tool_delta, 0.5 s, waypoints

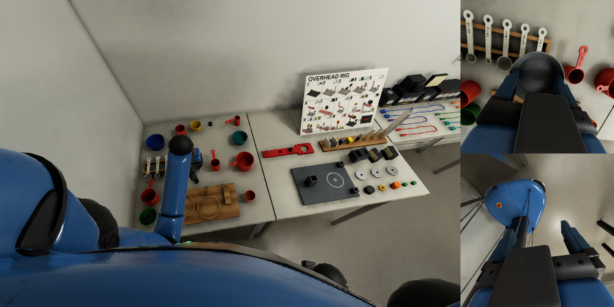R 230 753 -24, 0 100 0, 98 0 -21, 94. L -168 712 396, -4 97 25, 99 0 17, 72. Base. Head 12 58. Camera 807, 0 85 53, 100 0 0

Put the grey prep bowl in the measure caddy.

R500500500 L390459472505500481512 B500500500
